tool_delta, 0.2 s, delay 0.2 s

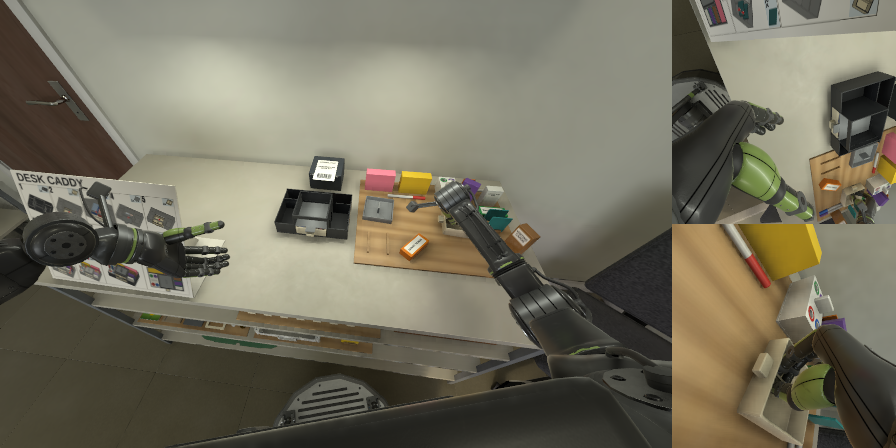R 380 587 509, 44 89 -10, 22 0 97, 0, tips 15 39 125, 24 52 125, 7 53 124, -10 40 64, -21 39 58. L -245 412 298, 88 24 41, 29 -95 -7, 96, tips 15 12 123, 21 -106 124, 4 -106 125, -13 -107 122, -28 -104 102. Base. Head -8 50. Camera 617, 0 77 64, 100 0 0

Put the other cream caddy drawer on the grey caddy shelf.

R487501478500500500500t502518493i498491496m499494497r500500496l501500497 L500500501500500500500 B500500500 E500499
